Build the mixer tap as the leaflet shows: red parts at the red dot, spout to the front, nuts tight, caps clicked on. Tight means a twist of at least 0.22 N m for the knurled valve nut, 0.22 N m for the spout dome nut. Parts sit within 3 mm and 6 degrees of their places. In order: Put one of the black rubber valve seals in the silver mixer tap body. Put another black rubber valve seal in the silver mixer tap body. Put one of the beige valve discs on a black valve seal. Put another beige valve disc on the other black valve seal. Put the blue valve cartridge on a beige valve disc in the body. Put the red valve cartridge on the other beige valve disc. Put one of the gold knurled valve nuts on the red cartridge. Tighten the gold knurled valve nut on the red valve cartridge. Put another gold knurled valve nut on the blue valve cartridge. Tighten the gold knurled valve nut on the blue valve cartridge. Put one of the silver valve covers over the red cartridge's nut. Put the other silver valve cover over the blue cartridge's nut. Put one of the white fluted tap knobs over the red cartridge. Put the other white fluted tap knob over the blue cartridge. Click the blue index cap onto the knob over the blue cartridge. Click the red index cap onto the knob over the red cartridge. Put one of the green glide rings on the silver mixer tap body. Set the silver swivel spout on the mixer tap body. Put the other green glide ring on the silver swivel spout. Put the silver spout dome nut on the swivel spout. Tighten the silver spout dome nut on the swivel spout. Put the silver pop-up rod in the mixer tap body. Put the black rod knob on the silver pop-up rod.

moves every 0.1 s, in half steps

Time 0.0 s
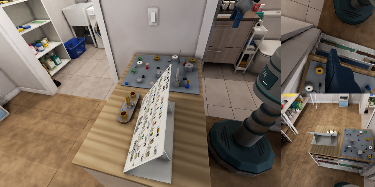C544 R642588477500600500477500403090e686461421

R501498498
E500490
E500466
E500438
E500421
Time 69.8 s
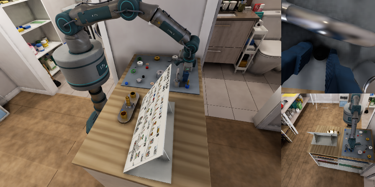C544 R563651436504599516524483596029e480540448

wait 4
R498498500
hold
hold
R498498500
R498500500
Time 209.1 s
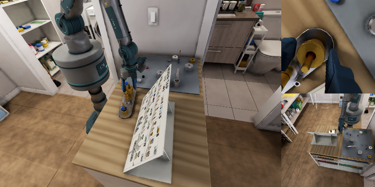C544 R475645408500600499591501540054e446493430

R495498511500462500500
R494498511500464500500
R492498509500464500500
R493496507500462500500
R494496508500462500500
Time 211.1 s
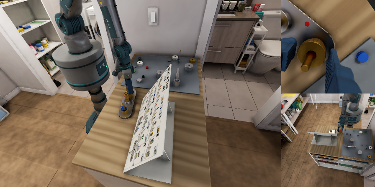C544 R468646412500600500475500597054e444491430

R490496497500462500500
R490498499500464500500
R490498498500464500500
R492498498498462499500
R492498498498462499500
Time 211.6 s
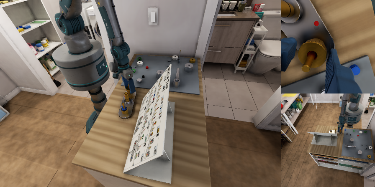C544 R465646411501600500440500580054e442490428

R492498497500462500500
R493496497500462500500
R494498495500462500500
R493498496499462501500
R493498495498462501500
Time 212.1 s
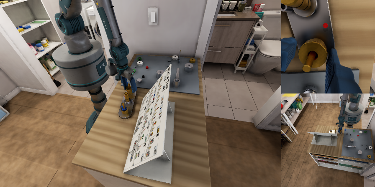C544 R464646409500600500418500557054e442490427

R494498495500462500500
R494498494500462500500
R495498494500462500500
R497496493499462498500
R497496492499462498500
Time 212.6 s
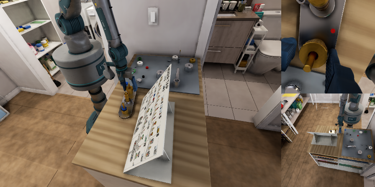C544 R463646407501600500402500522054e441490426

R496498493500462500500
R497498494500462500500
R497498494500462500500
R498498494498462500500
R500498492498462500500
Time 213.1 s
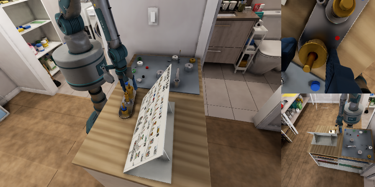C544 R463646405500600500401500487054e440491425

R501498492500462500500
R503498494500462500500
R503498497500466500500
R504496499500478500500
R504496501
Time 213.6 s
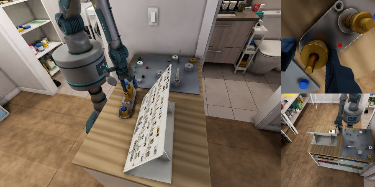C544 R464646403500600501408500460054e440491424

hold
hold
R501498503498500499485
hold
hold
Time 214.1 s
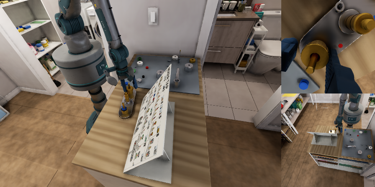C544 R464646403500600500408500460044e440491424

hold
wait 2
R498498504500502500496
hold
hold
R498498506500516500500
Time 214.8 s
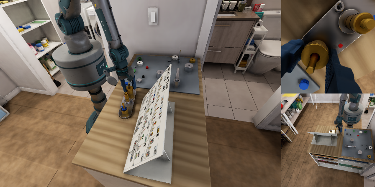C544 R464646403500600500408500461042e440491424

R499498508500530500500
R498498510500538500500
R499498510500538500500
R498498510500538500500
R498498512500538500500
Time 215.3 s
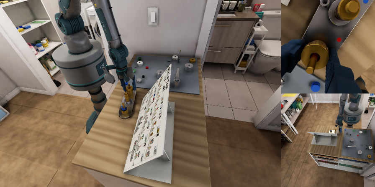C544 R463646405500600500400500491042e440491425

R499498512500538500500
R500498512500538500500
R501498512500538500500
R501498512500538500500
R502498512502538500500
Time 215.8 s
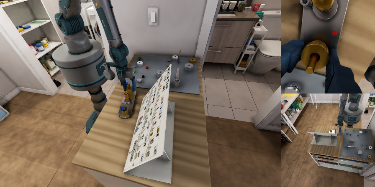C544 R464646407500600500403500526042e441491426

R503498512502538499500
R504498511500536500500
R505498511500536500500
R504498512500538500500
R504498511502538499500
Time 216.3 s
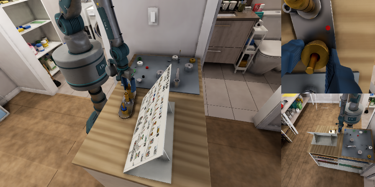C544 R464646408500600500418500558042e442491427

R505498511502536499500
R506498511500536500500
R507498510500538500500
R507498510500538500500
R508498509501538498500
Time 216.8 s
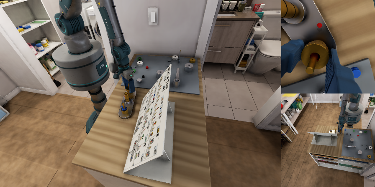C544 R466646410500600500440500580042e443491428

R507498507501536498500
R508498507500536500500
R508498506500538500500
R508498506501538498500
R509498505501538498500
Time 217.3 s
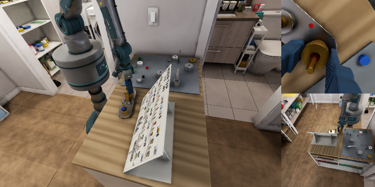C544 R467646410500600500471500596042e444491429

R509498505500538500500
R509498504500538500500
R508498503500536498500
R508498502500536498500
R508498502500538498500
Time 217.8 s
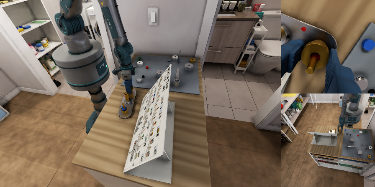C544 R469646411500600500508500600042e444491429

R508498501500538500500
R508498501500538500500
R508496500500538498500
R508498500499538498500
R508498499499538498500
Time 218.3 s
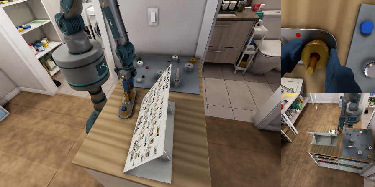C544 R471646410500600500539500592042e445492430

R508498498499538498500
R508498498500538500500
R506498498500538500500
R506498498499538498500
R506498498499538498500
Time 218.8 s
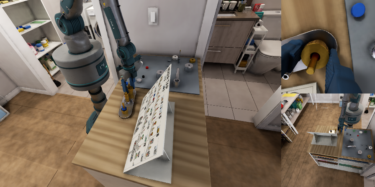C544 R473646409499600500571500571042e445492429

R506496497499538499500
R507496498498538499500
R507496498500538500500
R507496497500538500500
R505496496498538499500
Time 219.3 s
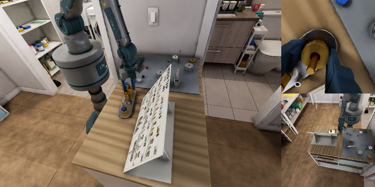C544 R474646408499600500590501543042e446493429

R504498495498538499500
R504498495498540499500
R504498495500540500500
R503496495500538498500
R503498494500538498500
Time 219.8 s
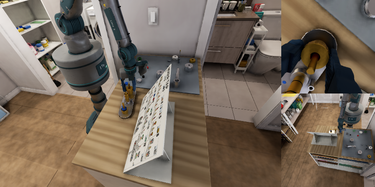C544 R474646406499600500600501509043e445493428

R503498494498540500500
R502498494498540500500
R502498494498538498500
R501498494500538498500
R501498494500538498500
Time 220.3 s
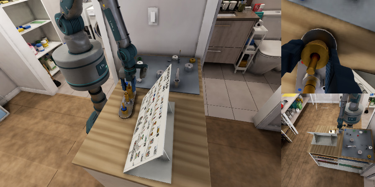C544 R474646404499600500597501475042e445494427

R500498494499540498500
R500498494497540499500
R500498494498538501500
R499498494500538500500
R499496494499540498500
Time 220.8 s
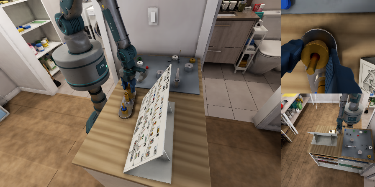C544 R473646402499600501582501443043e444494425

R497496495499538498500
R499496496499528498500
R500496497499518499500
R500496497497514500500
R500498497499514501500
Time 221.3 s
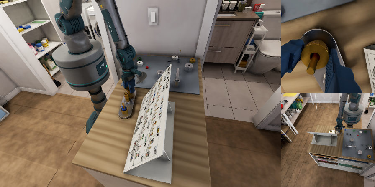C544 R472646401499600500567501426042e444494425

R499498499500514500500
R498496499500514497500
R498496499498512499500
R498496499498512499500
R498498499500512500500
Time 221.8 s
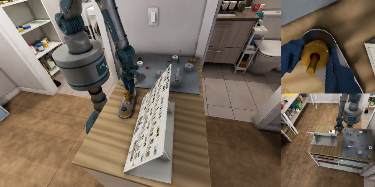C544 R472646401500600500558500419042e443494425

R498496499500514500500
R498496499500514500500
R498496499500514500500
R497498498500524500500
R495498497500534500500
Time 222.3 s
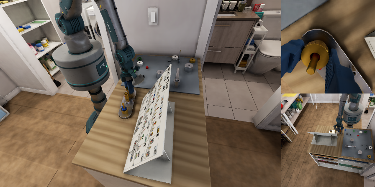C544 R471646401500600501545501411042e443494424

R495498497500538500500
R494496498498538499500
R494496498498538499500
R492496498500538500500
R492496498500540500500
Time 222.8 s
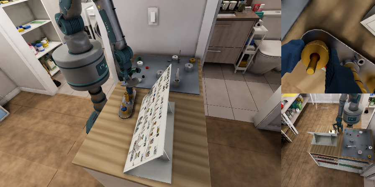C544 R470646400500600500513500401042e442493424

R492498499500540500500
R494498500500538500500
R494498500500536500500
R496498500500524500500
hold
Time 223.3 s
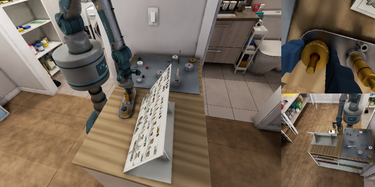C544 R468646400500600501482501402042e441493423

hold
R500496498498500500515
R501496494498498500511
R503496493498484500500
R505498495500470500500
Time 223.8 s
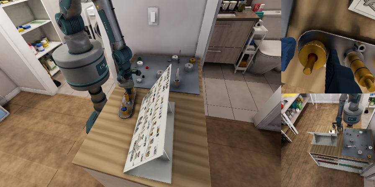C544 R468646399500600500486500401054e441493423

R508498501500462500500
R508498501500460500500
R508496504500460500500
R508496503500460498500
R508498503498460498500
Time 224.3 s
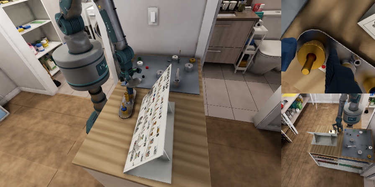C544 R471646399500600500522500402053e442494423

R507498504498462500500
R506498506500462500500
R506498507500462500500
R506498507500462500500
R507496508500460500500
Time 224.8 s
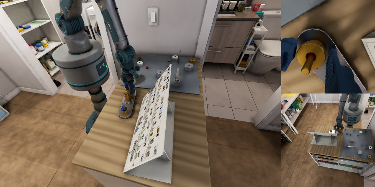C544 R473646400500600499554500416053e444494424

R507496507500460500500
R507496508500462500500
R503498508500462500500
R503498509500462500500
R503498510502462499500
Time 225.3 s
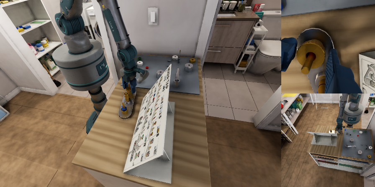C544 R474646401500600499579500438053e445494426

R503498510502460499500
R502498511500460500500
R503496510499462498500
R503496512499462498500
R502496512500462500500
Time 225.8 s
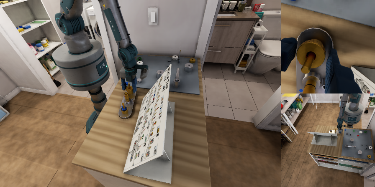C544 R476646403501600500595499470053e445494427

R501498510500460500500
R500498510500460500500
R497498512500462500500
R497498512500462500500
R496498512500462500500
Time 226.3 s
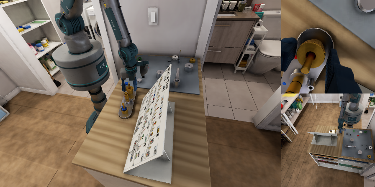C544 R476646406501600500600499509053e446493428

R497498512500462500500
R496496512500462500500
R497496512500460500500
R496498511500460500500
R494498509500462500500
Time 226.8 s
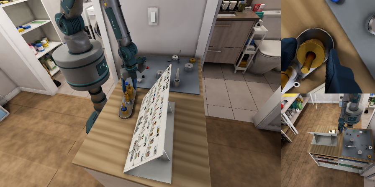C544 R475646408501600500590499544053e446493429

R494498508500462500500
R492498509500462500500
R493498510500460500500
R494498508500460500500
R493498507500462500500
